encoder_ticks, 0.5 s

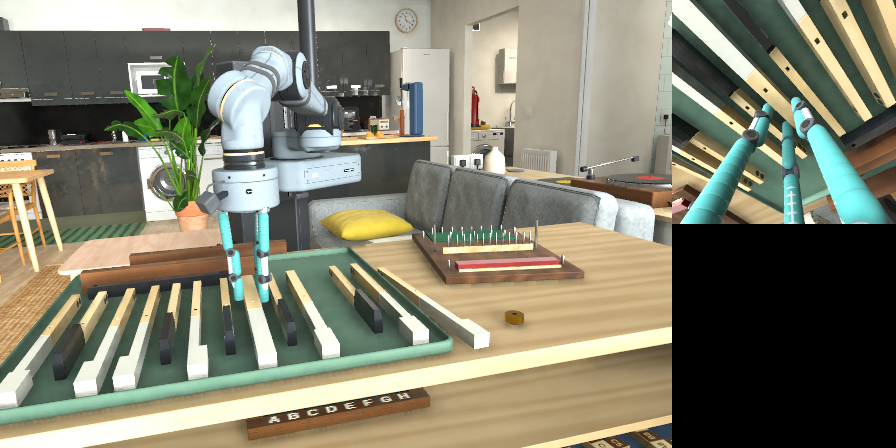R joints 18 39 66 45 -23 81 131, 491 -469 32, 0 0 -100, -50 -86 0, 34. Torso joints 719. Base. Camera 1138 -908 303, -70 68 -21, 70 71 -4
2249,2487,2801,2563,1785,2972,3535,34,719,0,0,2048

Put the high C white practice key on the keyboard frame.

2247,2482,2744,2588,1771,3010,3488,26,719,0,0,2048
